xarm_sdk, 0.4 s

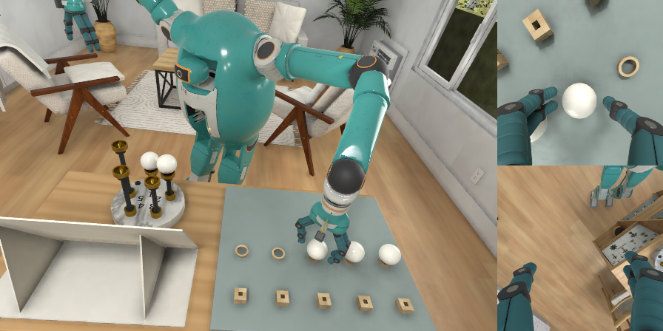R 353 -305 326, 0 0 -100, 0 100 0, 126, tips 0 -75 146, 12 74 147, -12 74 147. L 341 638 54, 0 0 -100, 7 -100 0, 67, tips 0 43 145, 12 -41 146, -12 -41 147. Base. Camera 833 721 646, -66 -43 -62, -60 79 10
right.set_servo_cartesian([353.0, -304.6, 325.5, 179.9, 0.2, 179.9])
right.set_gripper_position(850)
right.move_thumb(0.0, -74.9, 145.6)
right.move_index(11.5, 73.7, 146.7)
right.move_middle(-11.5, 73.7, 146.7)
left.set_servo_cartesian([341.3, 638.4, 54.1, -179.8, -0.2, 3.9])
left.set_gripper_position(452)
left.move_thumb(0.0, 42.8, 145.1)
left.move_index(11.5, -41.3, 146.3)
left.move_middle(-11.5, -41.4, 146.6)
base.move(0.0, 0.0, 0.0)

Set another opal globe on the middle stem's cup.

right.set_servo_cartesian([352.9, -304.6, 325.4, 179.9, 0.2, 179.9])
left.set_servo_cartesian([341.1, 638.4, 53.7, -179.8, -0.3, 3.9])
left.set_gripper_position(291)
left.move_thumb(0.0, 30.8, 145.1)
left.move_index(11.5, -29.3, 146.3)
left.move_middle(-11.5, -29.4, 146.6)
